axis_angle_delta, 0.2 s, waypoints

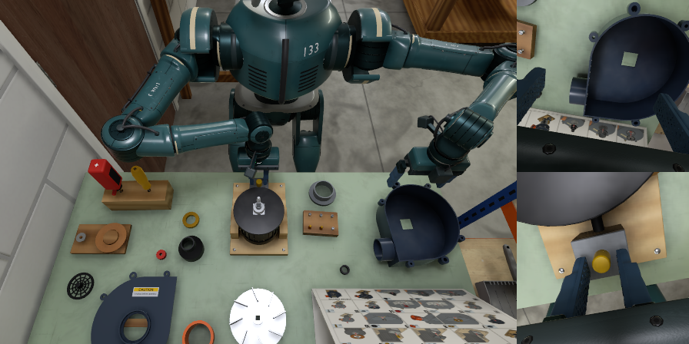R 301 -61 862, 17 0 -99, 1 -100 0, 28. L 371 329 992, 0 0 -100, 0 100 0, 110. Base. Camera 715 -49 1635, -50 -1 -87, -2 100 -1

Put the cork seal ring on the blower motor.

right position: 0.4 -1.2 3.9; rotation: 0.15 -0.97 0.21 0.5
left position: 0.0 0.0 0.1; rotation: -0.12 -0.96 -0.24 0.1
base: 0.0 0.0 0.0
